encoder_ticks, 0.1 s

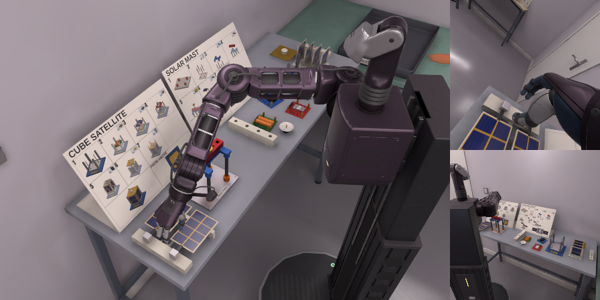R joints 94 2 -116 78 78 -33 35, 524 159 126, 0 -1 -100, 60 80 -1, 36, tips 13 15 104, 20 64 105, 5 63 105, -8 34 56, -18 33 50. Torso joints 735. Base. Camera 347 788 1099, 4 -70 -71, -100 -6 0
3122,2068,729,2938,2935,1671,2449,36,13,15,104,20,64,105,5,63,105,-8,34,56,-18,33,50,735,0,0,2048

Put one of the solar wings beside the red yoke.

3062,2037,742,2848,3011,1702,2274,36,13,15,104,20,64,105,5,63,105,-8,34,56,-17,33,49,735,0,0,2048
